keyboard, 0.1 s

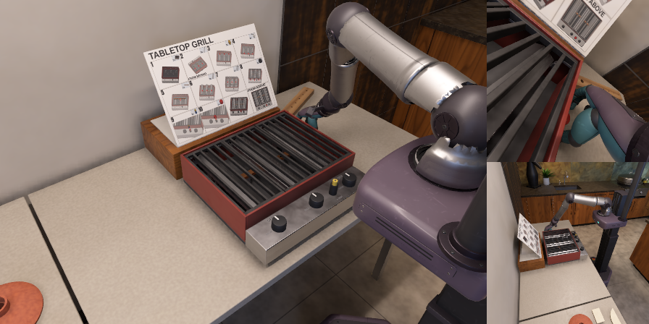R 232 795 1129, 0 100 0, -58 0 81, 49, tips 14 15 124, 24 78 125, 6 78 125, -10 40 66, -21 39 59. Base. Camera 833, 0 64 77, 100 -1 0

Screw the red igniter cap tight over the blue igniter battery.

> f3
